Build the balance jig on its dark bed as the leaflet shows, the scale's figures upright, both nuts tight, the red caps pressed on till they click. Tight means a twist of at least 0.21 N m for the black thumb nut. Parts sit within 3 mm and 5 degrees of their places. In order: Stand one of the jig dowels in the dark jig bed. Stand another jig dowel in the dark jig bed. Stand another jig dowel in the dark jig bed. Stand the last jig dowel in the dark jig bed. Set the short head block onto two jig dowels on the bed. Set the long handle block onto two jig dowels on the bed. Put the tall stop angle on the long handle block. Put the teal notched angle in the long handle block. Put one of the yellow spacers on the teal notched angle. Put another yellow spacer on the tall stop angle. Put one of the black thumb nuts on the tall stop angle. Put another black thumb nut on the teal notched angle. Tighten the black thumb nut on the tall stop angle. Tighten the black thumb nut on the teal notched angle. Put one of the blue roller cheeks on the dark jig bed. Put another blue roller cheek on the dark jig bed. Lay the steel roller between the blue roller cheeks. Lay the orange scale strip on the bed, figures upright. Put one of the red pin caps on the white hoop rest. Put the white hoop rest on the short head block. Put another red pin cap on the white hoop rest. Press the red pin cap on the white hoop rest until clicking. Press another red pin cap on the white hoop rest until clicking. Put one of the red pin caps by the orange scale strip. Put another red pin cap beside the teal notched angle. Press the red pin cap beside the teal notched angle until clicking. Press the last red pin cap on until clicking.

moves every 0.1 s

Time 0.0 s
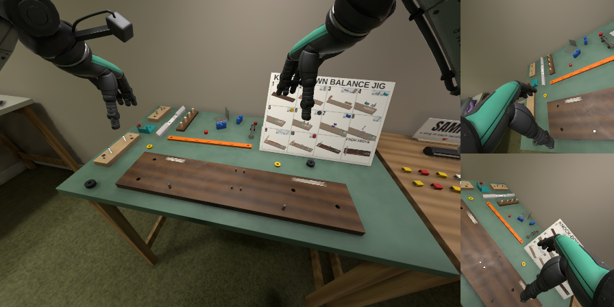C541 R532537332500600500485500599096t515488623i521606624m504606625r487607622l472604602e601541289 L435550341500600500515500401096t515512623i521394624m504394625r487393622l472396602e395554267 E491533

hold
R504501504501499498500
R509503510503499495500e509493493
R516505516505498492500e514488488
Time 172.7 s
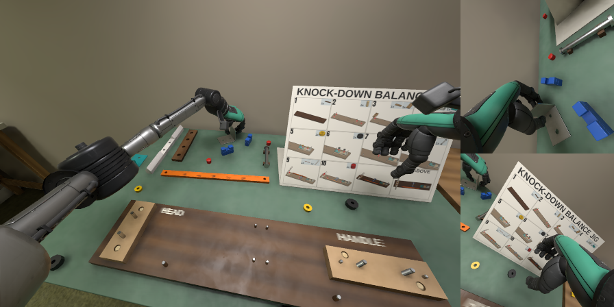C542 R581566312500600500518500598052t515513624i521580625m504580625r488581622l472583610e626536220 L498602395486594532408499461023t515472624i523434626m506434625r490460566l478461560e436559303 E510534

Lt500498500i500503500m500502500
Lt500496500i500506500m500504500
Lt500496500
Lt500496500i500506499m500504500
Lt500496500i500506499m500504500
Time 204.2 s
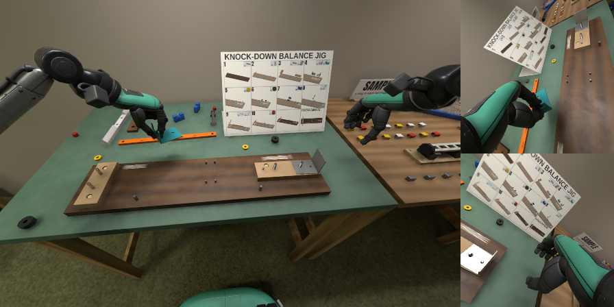C545 R587573339500600500492500600052t515513624i521580625m504580625r488581622l472583610e627535239 L450577339500600500426499433000t515460624i524449626m507447625r490458556l478458551e386558259 E495538

L544500492500512499500
L544500492500512499500e516503518
L544500491500512500500
L544499491500512500500t504477490i497512495r500499500
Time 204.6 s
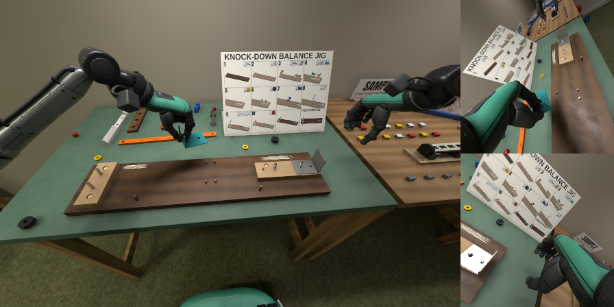C545 R587573339500600500492500600052t515513624i521580625m504580625r488581622l472583610e627535239 L469577335500600500415500447000t515460624i524449626m507447625r490458556l478458551e393560267 E495538

L544500491500512500500
L543500491500511499500
L544500491500511499500
L544500492500512500500
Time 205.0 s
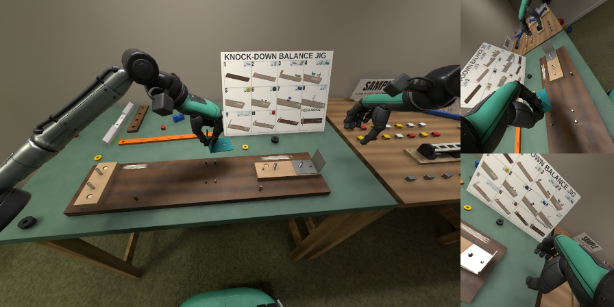C545 R587573339500600500492500600052t515513624i521580625m504580625r488581622l472583610e627535239 L488577332500600499407500462000t515460624i525449626m507447625r490457556l478458551e404561275 E495538

L544499492501512500500
L543499491501512499500
L543500490500512499500
L543502491500511500500
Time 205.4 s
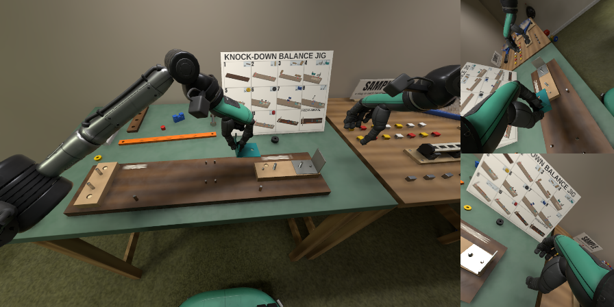C545 R587573339500600500492500600052t515513624i521580625m504580625r488581622l472583610e627535239 L506577328500600500402500480000t515460624i525449626m507447625r490457556l478458551e416561283 E495538

L541506493500510500500
L535513496500506499500e523501507
L527519499
L518519500
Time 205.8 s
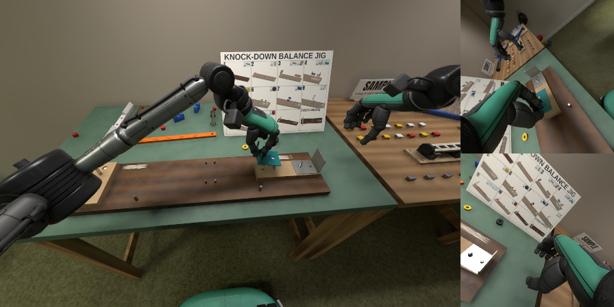C545 R586573339500600500492500600052t515513624i521580625m504580625r488581622l472583610e627535239 L520583327500600499401500487000t515460624i525449626m507447625r490457556l478458551e427562286 E495538

L512515500501500500500
L506508500
hold
L500500500500500499500
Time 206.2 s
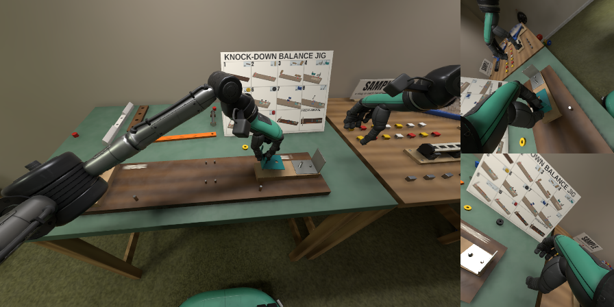C545 R586573339500600500492500600052t515513624i521580625m504580625r488581622l472583610e627535239 L522586327500600500401500487000t515460624i525449626m507447625r490457556l478458551e429563286 E495538

hold
hold
L499500500500500499500t505477490
L499500500499499498500
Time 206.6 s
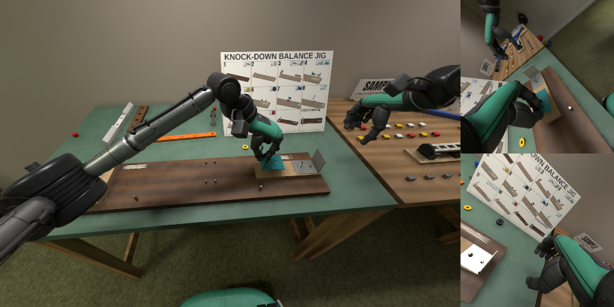C545 R586573339500600500492500600052t515513624i521580625m504580625r488581622l472583610e627535239 L522587327501600500401501487000t516460624i525449626m507447625r490457556l478458551e429564286 E495538

L498501500498498497500
L498502500497498496500
L498502500497498496500
L499502500497497496500
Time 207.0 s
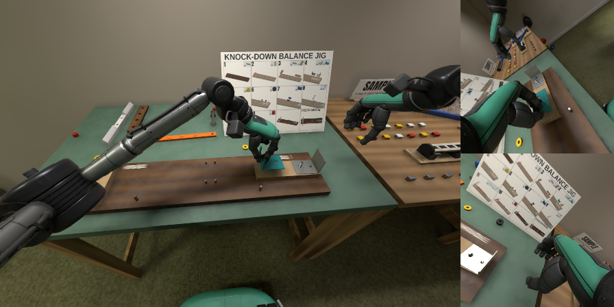C545 R587573339500600500492500600052t515513624i521580625m504580625r488581622l472583610e627535239 L522587327507600496402506484000t516460624i525449626m507447625r490457556l478458551e428566285 E495538

L499502500498498497500
L499502500499499498500
hold
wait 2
L500499499500500499500
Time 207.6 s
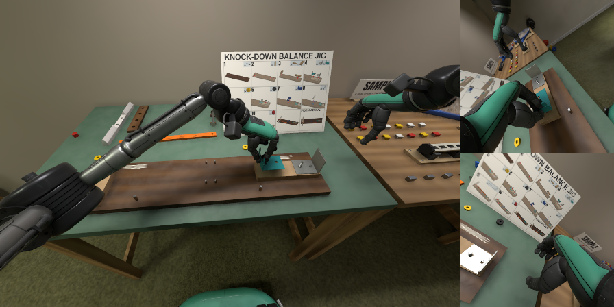C545 R587573339500600500492500600052t515513624i521580625m504580625r488581622l472583610e627535239 L522588327509599494402508482000t516460624i525449626m507447625r490457556l478458551e427567284 E495538

L500500499501500498500
L500502499502500498500
L500502499
L500503499
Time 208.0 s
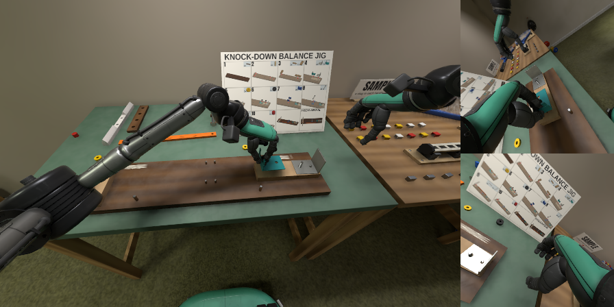C545 R587573339500600500492500600052t515513624i521580625m504580625r488581622l472583610e627535239 L522589327511599496402511482000t516460624i525449626m507447625r490457556l478458551e426569283 E495538

L500503499
L500503499
L500502500
L500502500
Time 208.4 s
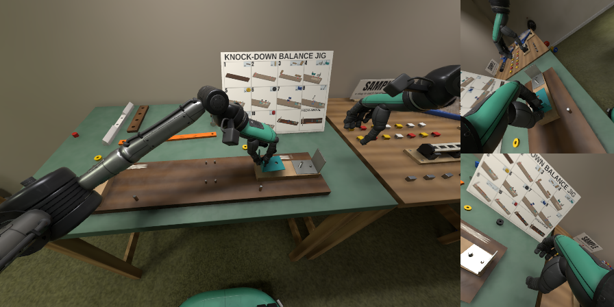C545 R587573339500600500492500600052t515513624i521580625m504580625r488581622l472583610e627535239 L522590327512599496402511482000t516460624i525449626m507448625r490457556l478458551e426569283 E495538

hold
L501501500
hold
hold
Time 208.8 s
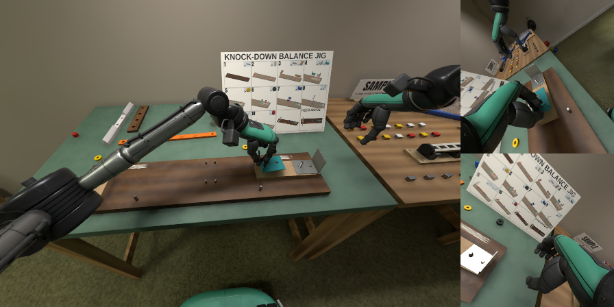C545 R587573339500600500492500600052t515513624i521580625m504580625r488581622l472583610e627535239 L522590327512599496402511482000t516460624i525449626m507448625r490457556l478458551e426569283 E495538

hold
hold
L499500499
hold
L499500500
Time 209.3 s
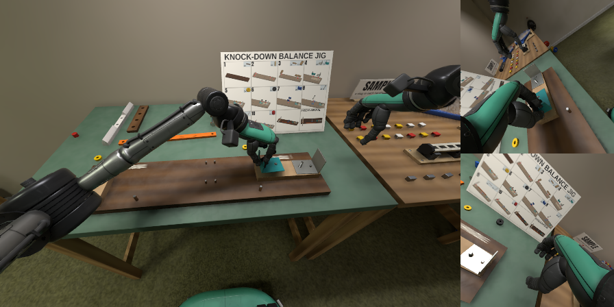C545 R586573339500600500492500600052t515513624i521580625m504580625r488581622l472583610e627535239 L522591327511599496402511482000t516460624i525449626m507448625r490457556l478458551e425569282 E495538

L499499500
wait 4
Lm498510495
L499499500
hold
hold
